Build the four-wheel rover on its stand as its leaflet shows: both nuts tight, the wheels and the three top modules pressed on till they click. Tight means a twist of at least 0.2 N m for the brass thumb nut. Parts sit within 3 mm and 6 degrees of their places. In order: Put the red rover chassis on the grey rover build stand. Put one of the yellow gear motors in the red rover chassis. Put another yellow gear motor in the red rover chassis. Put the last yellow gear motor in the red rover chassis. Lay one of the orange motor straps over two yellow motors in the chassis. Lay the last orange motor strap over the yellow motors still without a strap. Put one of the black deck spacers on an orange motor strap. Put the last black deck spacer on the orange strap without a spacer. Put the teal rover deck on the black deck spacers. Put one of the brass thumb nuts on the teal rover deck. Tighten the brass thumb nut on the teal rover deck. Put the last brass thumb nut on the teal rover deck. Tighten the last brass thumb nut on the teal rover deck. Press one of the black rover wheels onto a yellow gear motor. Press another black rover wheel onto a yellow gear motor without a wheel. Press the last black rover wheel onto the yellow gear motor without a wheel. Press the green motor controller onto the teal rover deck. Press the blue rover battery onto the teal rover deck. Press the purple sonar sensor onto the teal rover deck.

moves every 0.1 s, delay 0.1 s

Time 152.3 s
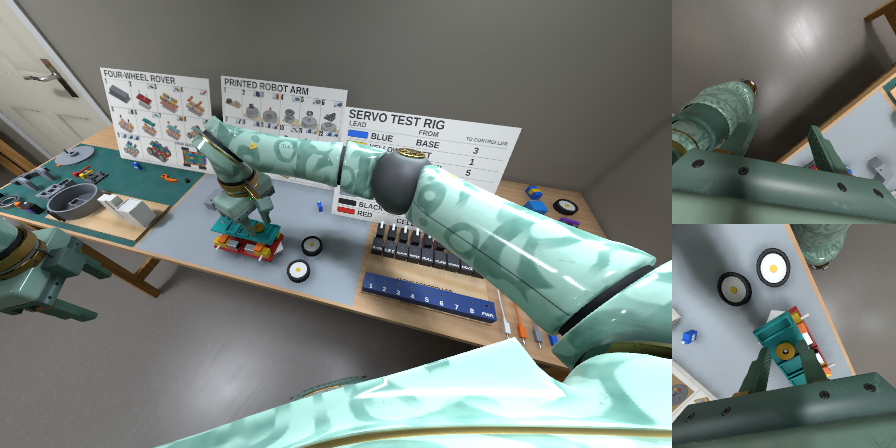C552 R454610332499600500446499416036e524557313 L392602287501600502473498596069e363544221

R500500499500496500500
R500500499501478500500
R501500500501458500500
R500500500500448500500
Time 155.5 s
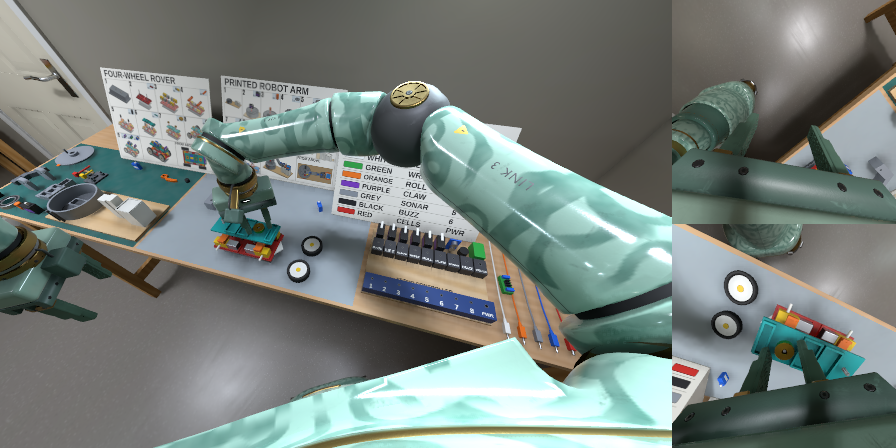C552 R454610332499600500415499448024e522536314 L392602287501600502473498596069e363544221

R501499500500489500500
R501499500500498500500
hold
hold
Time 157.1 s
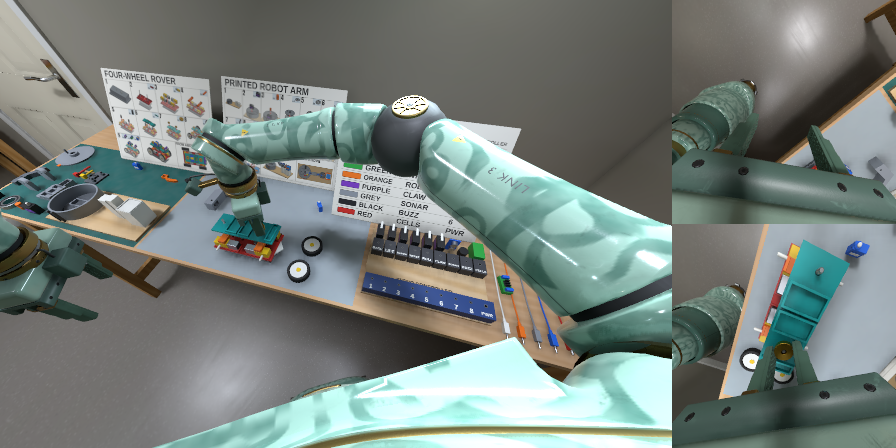C552 R454610331501600500485500599024e523541315 L392602287501600502473498596069e363544221

R501499500501554500500e503508501
R501499500501553500500
R501499500500553500500
R500499500500553500500
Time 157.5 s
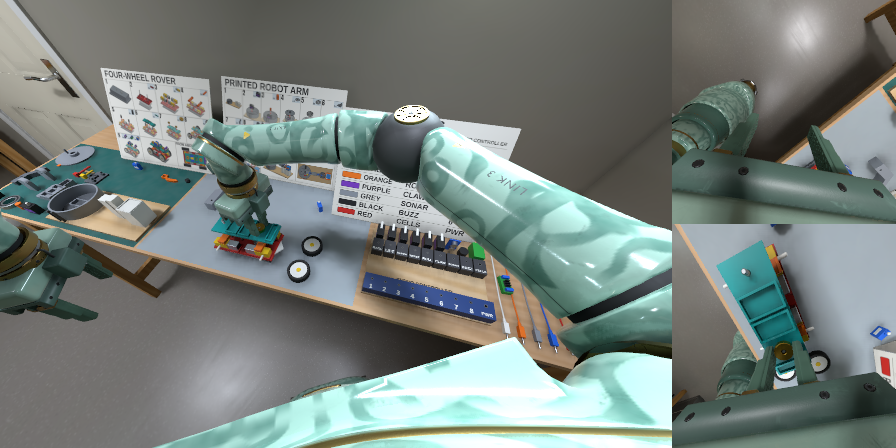C552 R454610331501600500559500581024e523544315 L392602287501600502473498596069e363544221

R500499500500553500500
R500499500500553500500
R500499500501553500500
R500499499501553500500
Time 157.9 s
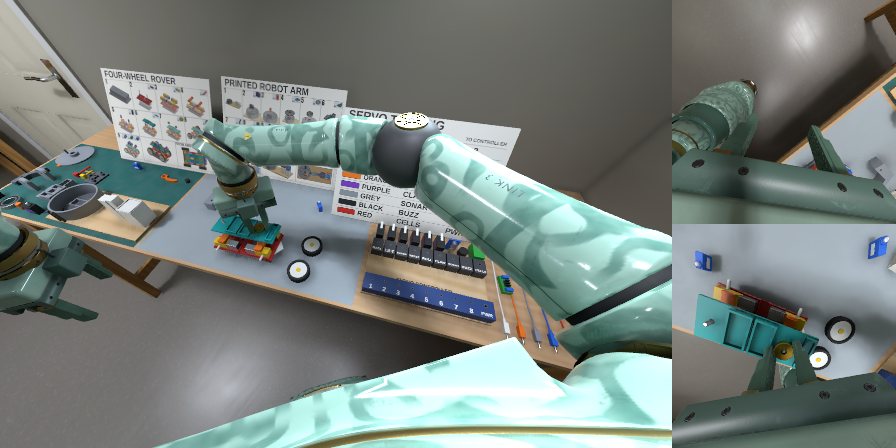C552 R453610331500600499599500515024e524546315 L392602287501600502473498596069e363544221

R501499499500553500500
R501499499500553500500
R501499500500553500500
R500499500500553501500e501511500
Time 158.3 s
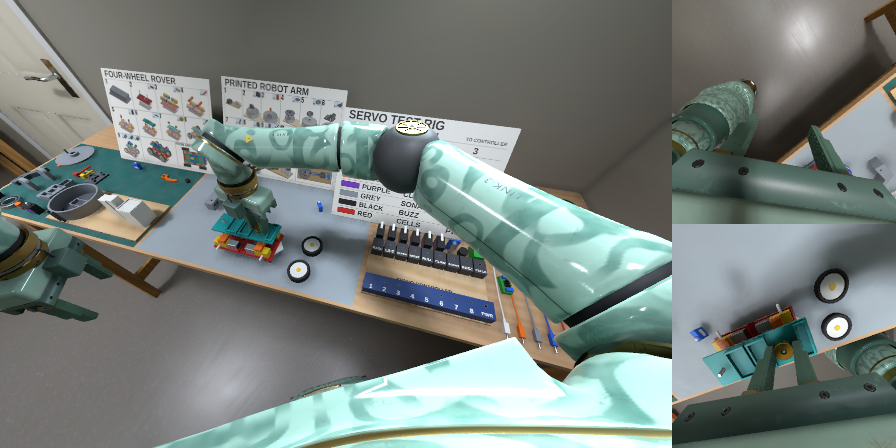C552 R453610331500600499581499441024e524549314 L392602287501600502473498596069e363544221

R500499500500553501500
R501499500500553500500
R501499500500553500500
R501499500500553500500
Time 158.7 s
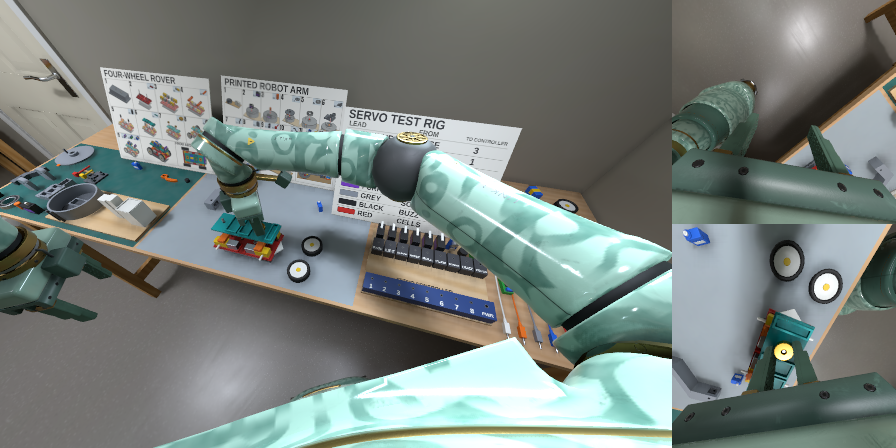C552 R453610332499600499515499401024e524553314 L392602287501600502473498596069e363544221

R501499500500553500500
R501499500500549500500
R501499499501531500500
hold
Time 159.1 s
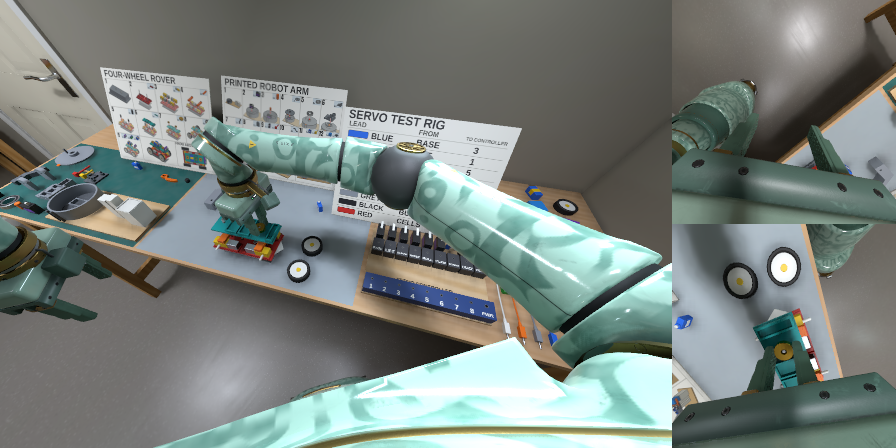C552 R454610332499600500452500412024e524555313 L392602287501600502473498596069e363544221

R501499500500502500500
hold
hold
R500499499501500500514
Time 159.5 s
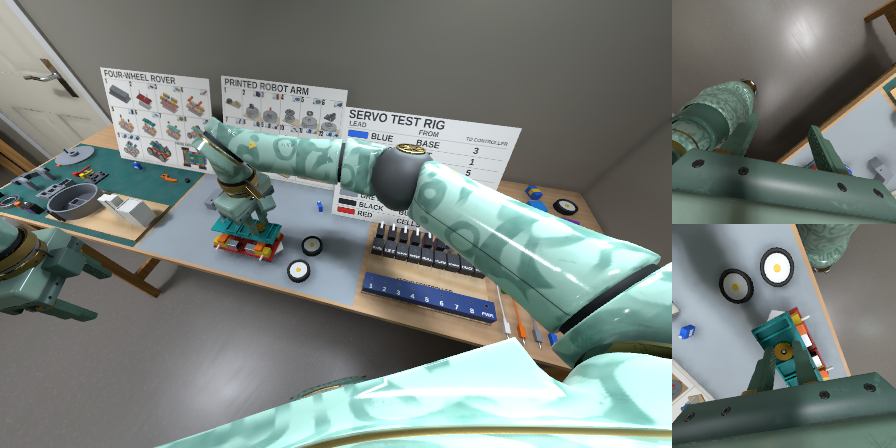C552 R454610332499600500451499413024e524555313 L392602287501600502473498596069e363544221

R500499499500500500512
R501499499500499500500
hold
R500500500500496500500
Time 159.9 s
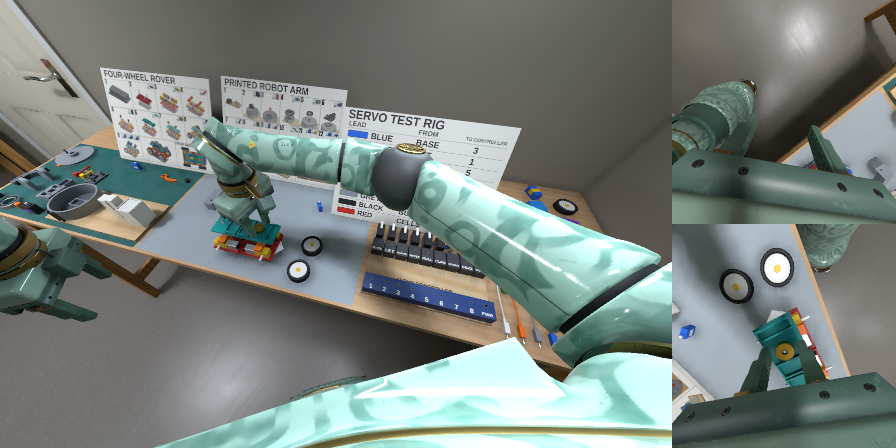C552 R454610332499600500451500413036e524555313 L392602287501600502473498596069e363544221

R500499500500478500500
R500499499500459500500
R500499500500449500500
R500500500500447500500
